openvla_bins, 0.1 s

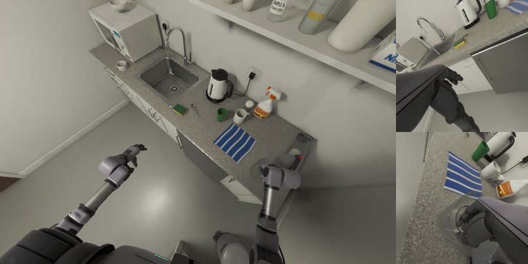R 393 248 777, 24 63 74, -21 -72 67, 12, tips 15 33 125, 22 61 125, 5 60 125, -11 40 66, -27 38 59. L -367 158 839, 0 43 90, -29 86 -41, 96, tips 15 12 123, 26 -105 124, 5 -106 125, -16 -106 122, -40 -102 103. Base. Camera 899, 0 -43 -90

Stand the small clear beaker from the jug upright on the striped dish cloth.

128 127 129 134 127 129 14 128 128 127 128 127 128 128 127 128 128 128 128 128 128 128 128 128 128 128 128 128 255 128 128 128 128 128 128 128 128 128 128 128 128 128 128 128 128 128 128
